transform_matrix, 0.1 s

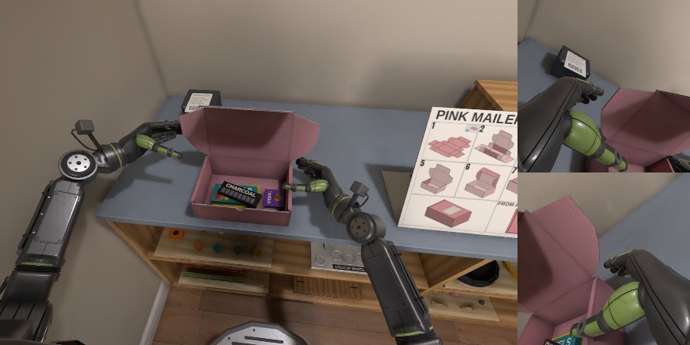R 522 -43 68, 29 94 -19, 95 -30 -2, 96, tips 30 -10 123, 21 105 124, 4 106 126, -12 107 122, -28 104 102. L 541 263 150, 24 -94 -26, -97 -25 0, 96, tips 15 12 123, 22 -105 124, 4 -106 125, -13 -107 122, -28 -105 102. Base. Head 6 50. Camera 95 9 576, 64 7 -77, 10 -99 0
right matrix: 0.078 0.955 0.286 0.522 0.180 -0.296 0.938 -0.043 0.981 -0.022 -0.195 0.068; gripper: 0.096; thumb: 0.030 -0.010 0.123; index: 0.021 0.105 0.124; middle: 0.004 0.106 0.126; ring: -0.012 0.107 0.122; little: -0.028 0.104 0.102
left matrix: 0.065 -0.968 0.242 0.541 -0.251 -0.251 -0.935 0.263 0.966 0.000 -0.259 0.150; gripper: 0.096; thumb: 0.015 0.012 0.123; index: 0.022 -0.105 0.124; middle: 0.004 -0.106 0.125; ring: -0.013 -0.107 0.122; little: -0.028 -0.105 0.102
base: 0.000 0.000 0.000
head: 0.103 0.874

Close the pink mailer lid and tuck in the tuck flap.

right matrix: 0.060 0.956 0.287 0.520 0.200 -0.293 0.935 -0.042 0.978 0.002 -0.208 0.056; thumb: 0.007 -0.006 0.123; index: 0.021 0.105 0.125
left matrix: 0.066 -0.968 0.242 0.542 -0.251 -0.251 -0.935 0.263 0.966 0.001 -0.259 0.149
